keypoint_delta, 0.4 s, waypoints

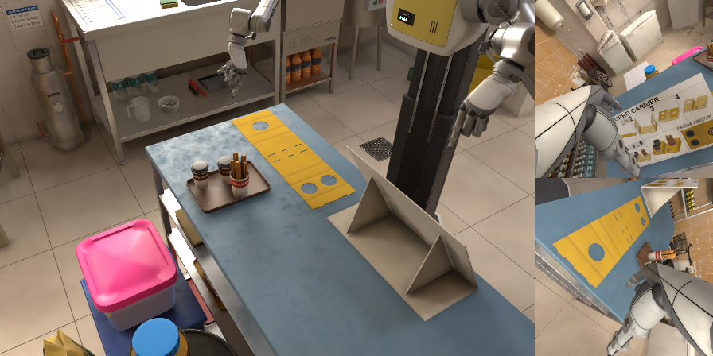R -153 900 1581, -55 83 3, 40 30 -87, 73, tips 9 -10 133, 17 112 134, 6 47 81, -11 43 71. L 466 654 905, 0 100 0, 76 0 65, 73, tips 9 10 133, 17 -111 135, 6 -47 81, -11 -43 72. Base. Camera 1055, 0 66 75, 100 0 0

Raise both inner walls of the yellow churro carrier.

R537476501606564498628515489t500500500m500500501r500500500 L500500500504500503497500498t500500500i500498500m500500501r500500500 B500500500
